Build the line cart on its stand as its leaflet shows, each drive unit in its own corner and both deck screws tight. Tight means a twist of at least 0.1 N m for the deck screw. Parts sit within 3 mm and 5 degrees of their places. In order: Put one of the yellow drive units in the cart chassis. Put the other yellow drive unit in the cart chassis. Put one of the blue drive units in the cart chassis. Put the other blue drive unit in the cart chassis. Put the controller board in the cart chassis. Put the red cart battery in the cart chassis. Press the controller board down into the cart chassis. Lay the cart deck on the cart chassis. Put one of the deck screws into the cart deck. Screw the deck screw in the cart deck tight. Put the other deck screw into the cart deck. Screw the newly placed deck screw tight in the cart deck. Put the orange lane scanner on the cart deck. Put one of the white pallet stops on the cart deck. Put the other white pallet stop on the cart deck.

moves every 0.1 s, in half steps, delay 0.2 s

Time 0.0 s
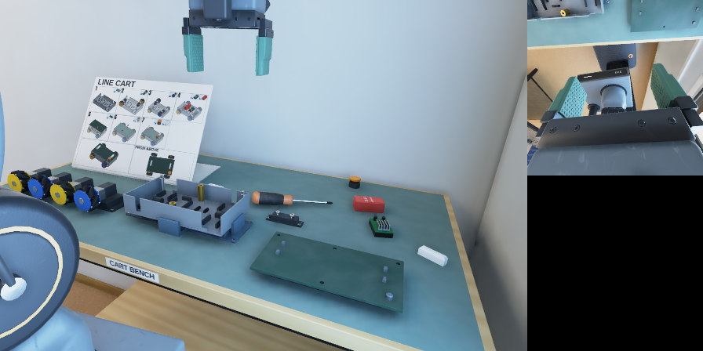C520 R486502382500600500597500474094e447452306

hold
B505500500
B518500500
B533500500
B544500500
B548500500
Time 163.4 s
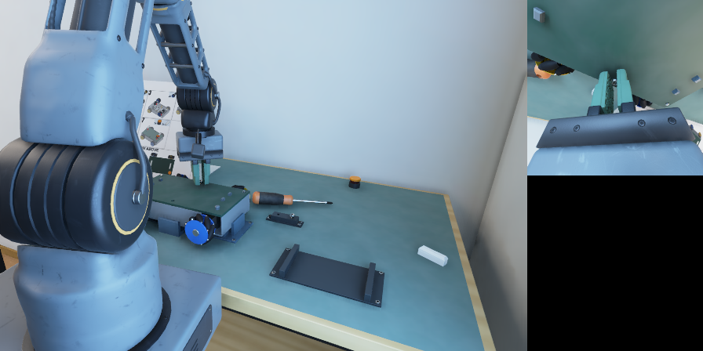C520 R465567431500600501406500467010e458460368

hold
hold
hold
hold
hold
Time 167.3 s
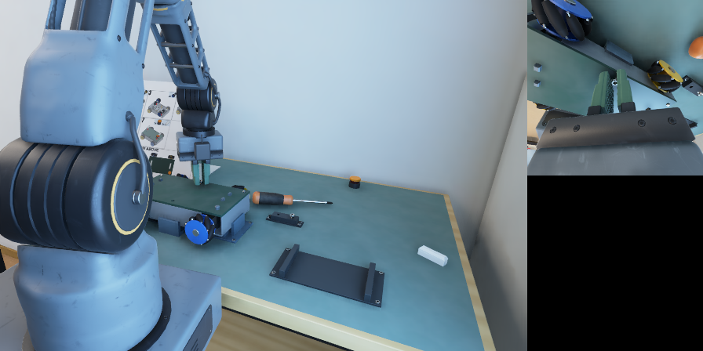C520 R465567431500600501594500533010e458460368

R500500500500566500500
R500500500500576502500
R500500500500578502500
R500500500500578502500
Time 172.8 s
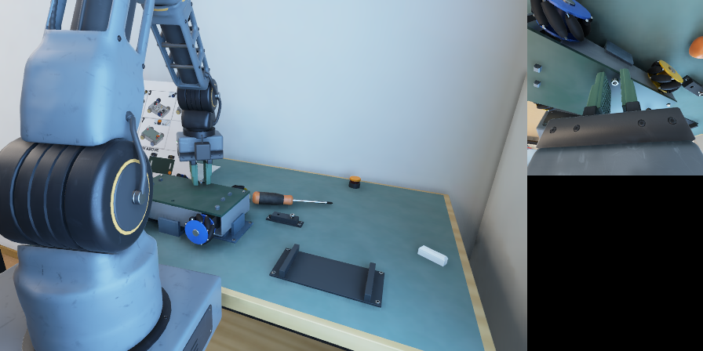C520 R465567431499600501594500533014e458461368

R500500500500500500497
hold
hold
hold
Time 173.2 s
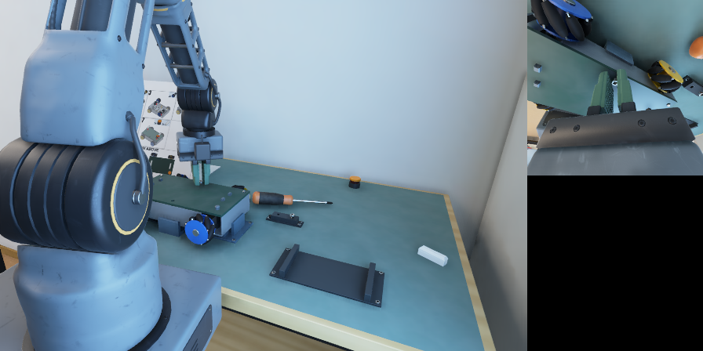C520 R465567431499600501594500533010e458461368

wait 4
R500500500500510500500
R500500500500540500500
R500500500500566502500
R500500500500576502500
R500500500500576500500
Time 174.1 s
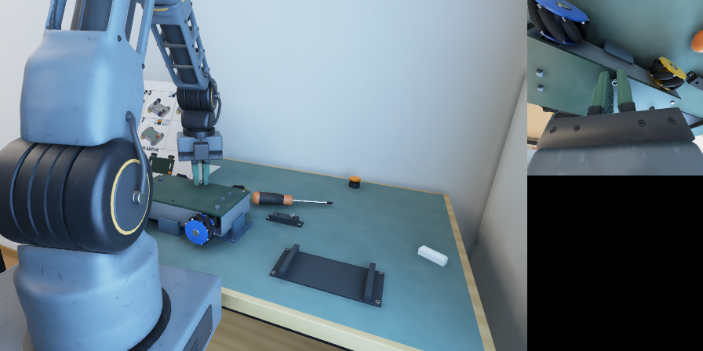C520 R465567431500600501599500513010e458461368

R500500500500578500500
R500500500500578502500
R500500500500578502500
R500500500500576502500
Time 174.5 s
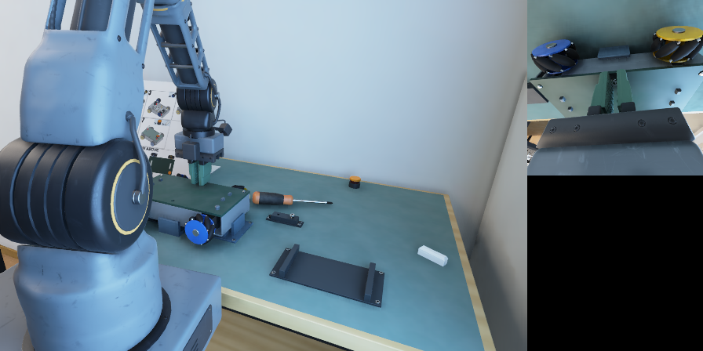C520 R465567431500600501589501455009e458461368

R500500500500578502500
R500500500500578500500
R500500500500576500500
R500500500500576502500
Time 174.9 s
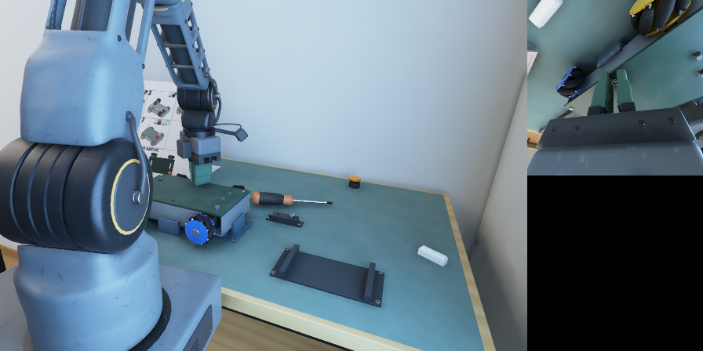C520 R465567431499600501548501412010e458461368

R500500500500578502500
R500500500500578500500
R500500500500578500500
R500500500502578502500
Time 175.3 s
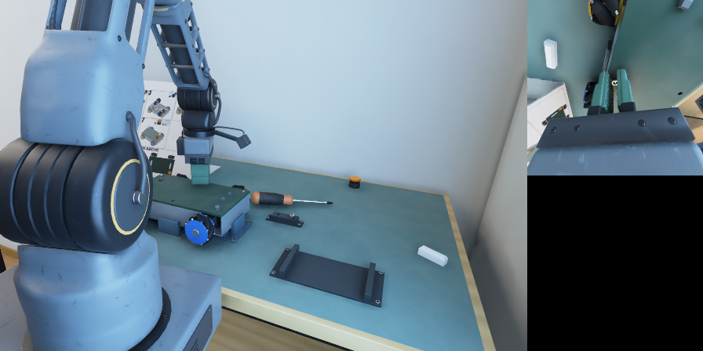C520 R465567431500600501490501400010e458461368

R500500500502578502500
R500500500500576500500
R500500500498576500500
R500500500500578502500
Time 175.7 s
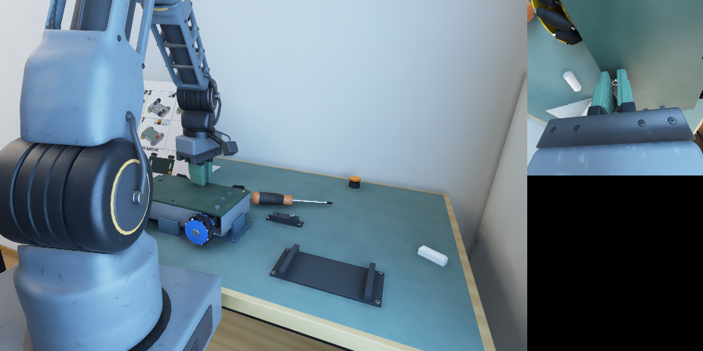C520 R465567431500600502436501423010e458460368

R500500500500568502500
R500500500500538500500
hold
hold
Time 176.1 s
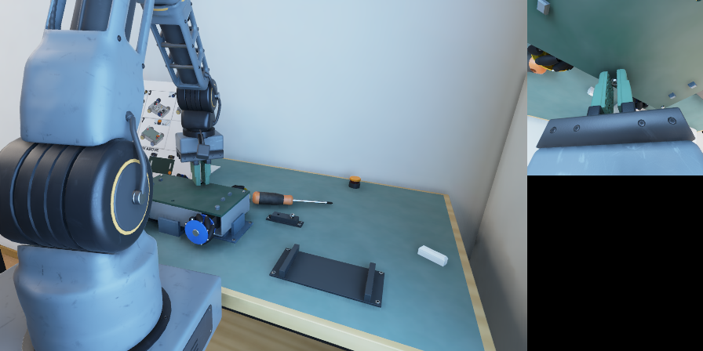C520 R465567431500600501406500466010e458461368

R500500500500500500508
hold
hold
hold
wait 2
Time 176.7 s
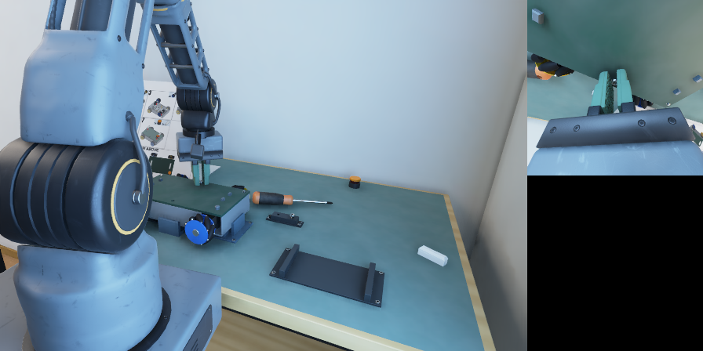C520 R465567431500600501405501467015e458460368

hold
R500500500500486500500
R500500500500440500500
R500500500500400498500
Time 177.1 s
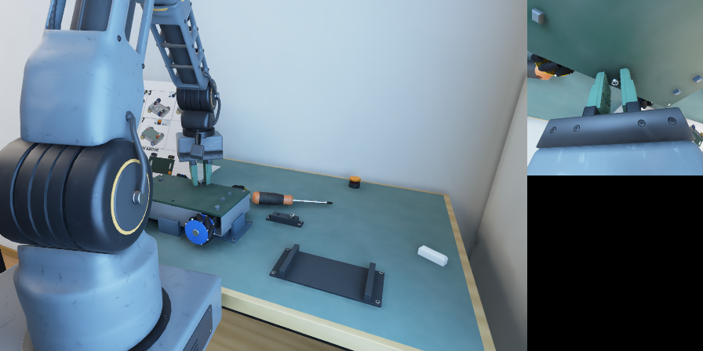C520 R465567431500600501407501463018e458461368

R500500500500386498500
R500500500500384498500
R502500500500384498500
R500500500500382500500
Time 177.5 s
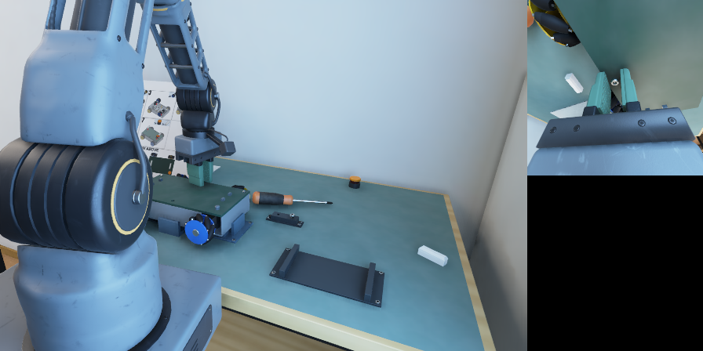C520 R465567431500600502463502407018e458460368

R500498500500382500500
R500500502500384498500
R500500500500384498500
R500500500500384498500
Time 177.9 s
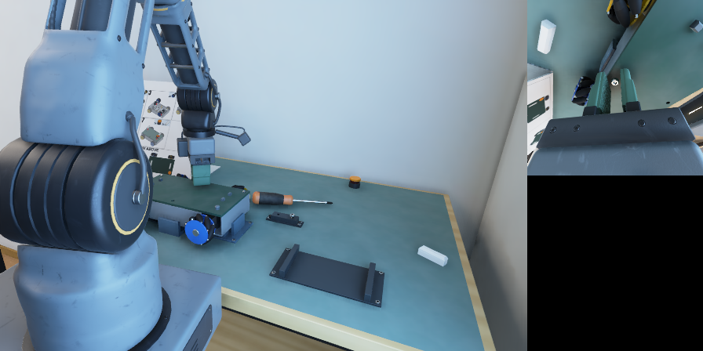C520 R465567431500600502550502414018e458460368

R500500500500384498500
R500500500500382498500
R500500500500382498500
R502500498500398498500
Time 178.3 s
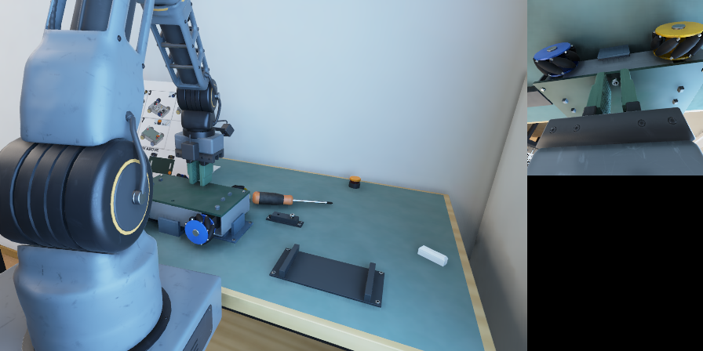C520 R465567431499600502599501485018e458461368

R502500500500444500500
R500500500500484500500
hold
hold
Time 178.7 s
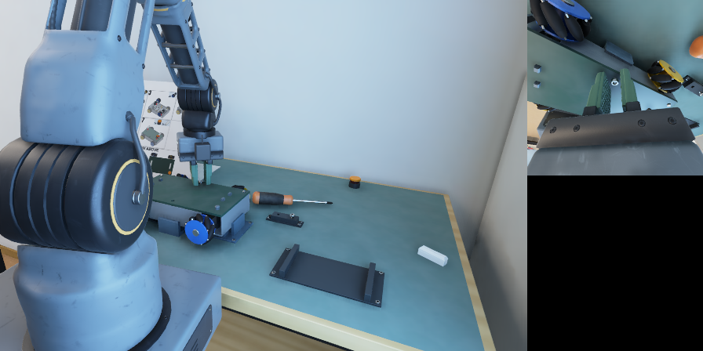C520 R465567431499600501594500533018e458461368

hold
R500500500500500500496
hold
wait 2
R500500500500500500496
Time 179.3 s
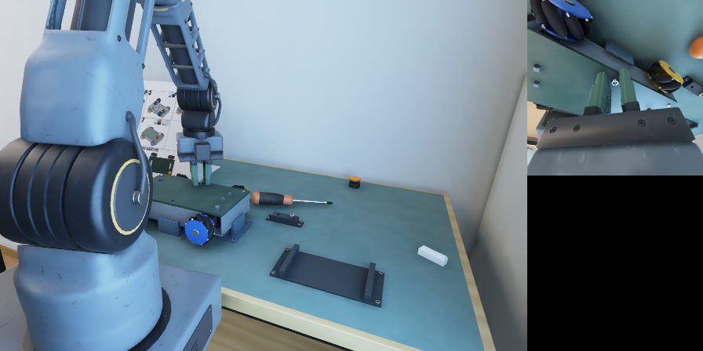C520 R465567431499600502594500533014e458461368

hold
R500500500500500500497
hold
hold
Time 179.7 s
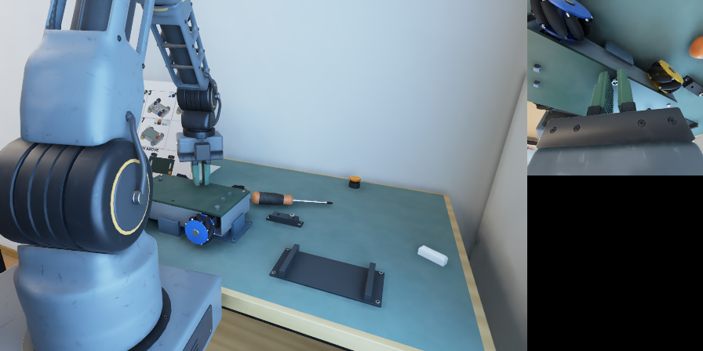C520 R465567431499600502594500533010e458461368

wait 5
R500500500500510500500
R500500500500540502500
R500500500500566502500
R500500500500576500500
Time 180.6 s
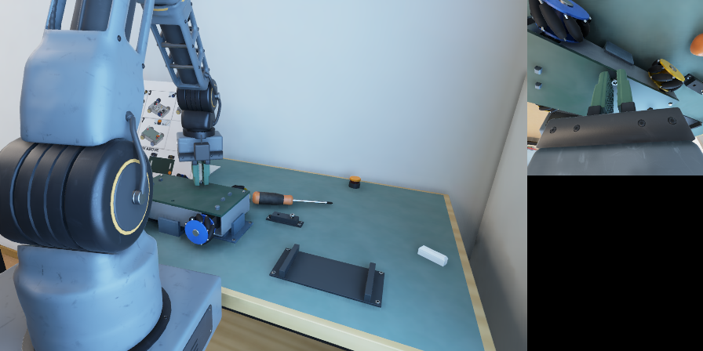C520 R465567431499600502598501520010e458460368

R500500500500578500500
R500500500500578502500
R500500500500578502500
R500500500500576502500
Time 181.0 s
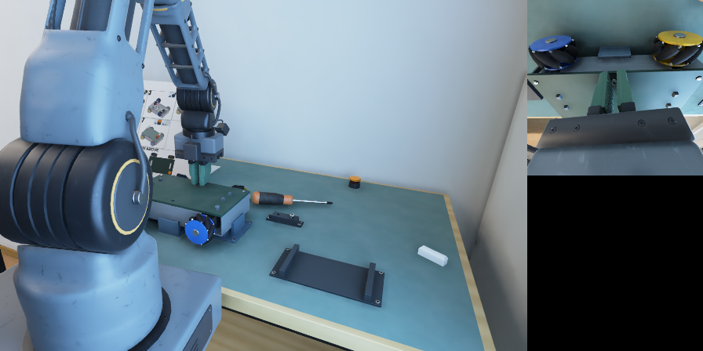C520 R465567431500600502592501461009e458460368

R500500502500578502500
R500500502500578502500
R500500502500578502500
R500500500500578500500
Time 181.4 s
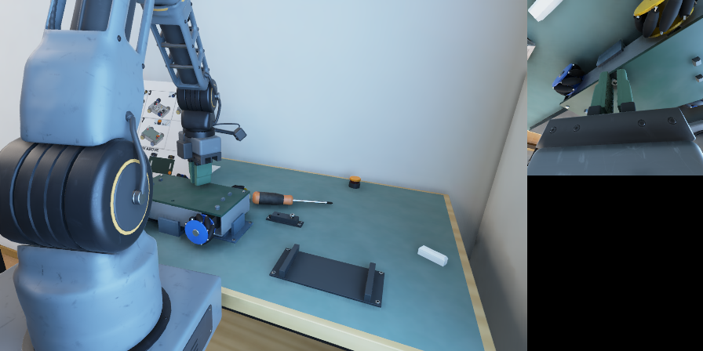C520 R465567431500600501554502416010e458461368

R500500500500576500500
R500500500500576502500
R500500500500578502500
R500500500500578500500
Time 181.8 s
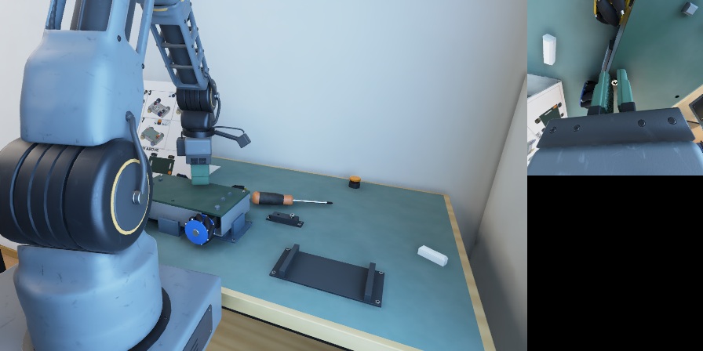C520 R465567431500600501498501400010e458461368

R500500500500576500500
R500500500500576502500
R500500500500578502500
R500500500500578500500
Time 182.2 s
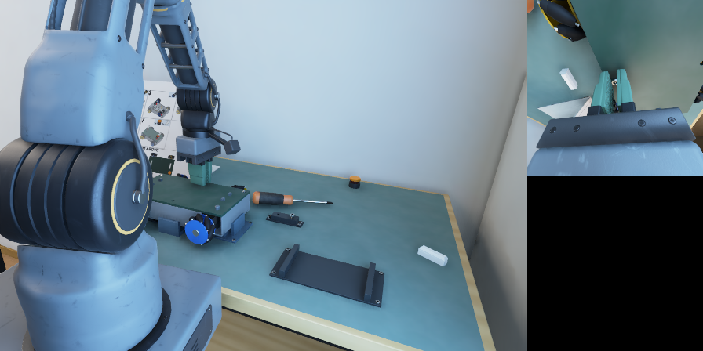C520 R465567431500600501442501419010e458461368

R500500500500578500500
R500500500500568500500
R500500500500538500500
hold
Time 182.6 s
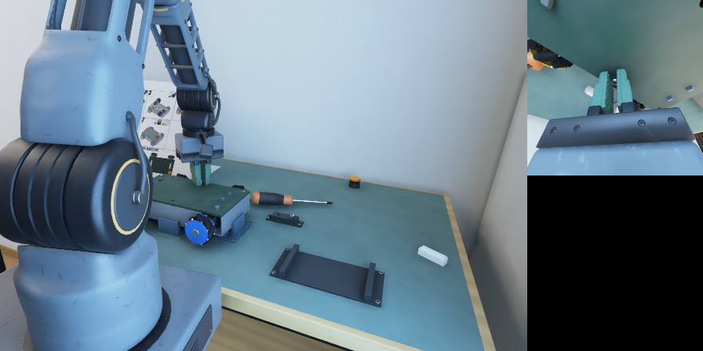C520 R465567432500600501407501463010e458461368

hold
R500500500500500500508
hold
hold
hold
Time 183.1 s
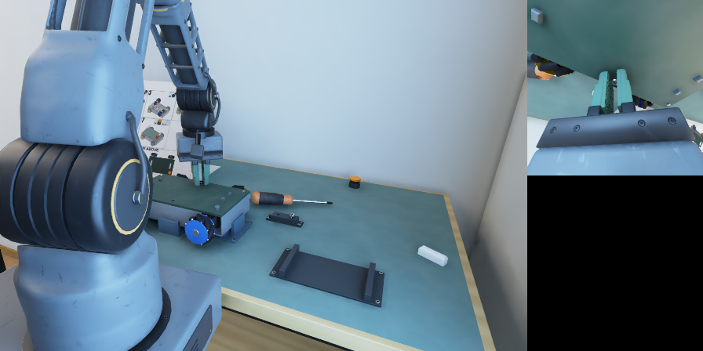C520 R465567432500600501405501468010e457461368

hold
hold
R500500500500486500500
R500500500500440500500
R500500500500400498500
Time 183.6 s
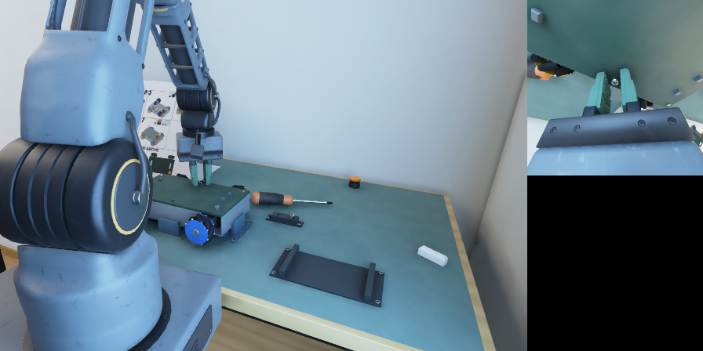C520 R465567432500600501406501466018e457461368

R502500500500386498500
R500500500500384498500
R500500500500382498500
R500498500500384500500
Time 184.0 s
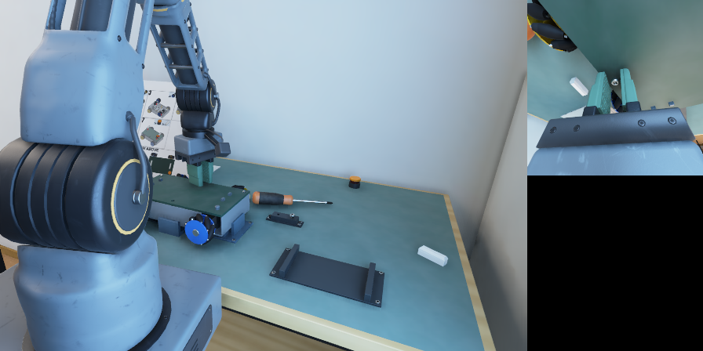C520 R465567432501600502453502412018e457461368

R502498500500384500500
R502500500500382498500
R500500500500384498500
R498500500500384498500
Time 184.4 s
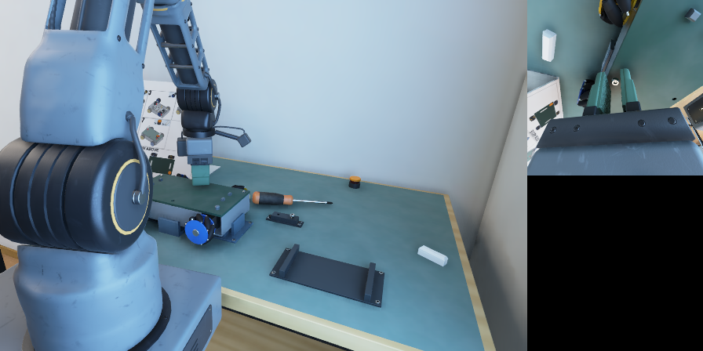C520 R465567431500600502540502408018e458460368

R500500500500384498500
R500500500500384498500
R500500500500382498500
R500500500500396500500
